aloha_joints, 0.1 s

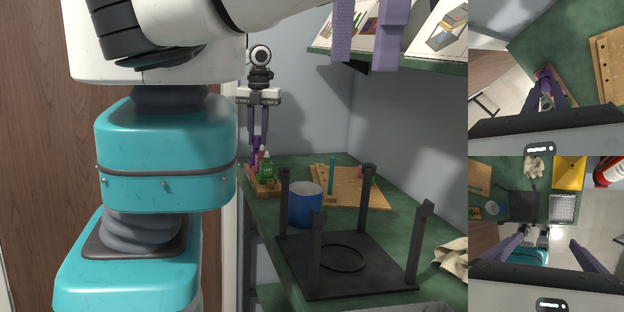R joints 103 32 -58 122 -57 115 -79, 277 -127 400, 0 0 -100, 0 -100 0, 128. L joints -46 56 49 115 69 -97 68, 241 533 103, 0 0 -100, 93 -36 0, 27. Torso joints 405. Base. Camera 101 -575 427, 6 95 -32, 100 -6 1
[-0.810, 0.982, 0.860, 2.013, 1.196, -1.699, 1.180, 0.21, 1.799, 0.559, -1.004, 2.133, -0.992, 2.011, -1.377, 1.00, 0.405, 0.000, 0.000, 0.000]

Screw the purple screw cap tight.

[-0.832, 0.991, 0.863, 2.011, 1.204, -1.679, 0.985, 0.15, 1.799, 0.557, -1.005, 2.131, -0.993, 2.011, -1.377, 1.00, 0.405, 0.000, 0.000, 0.000]
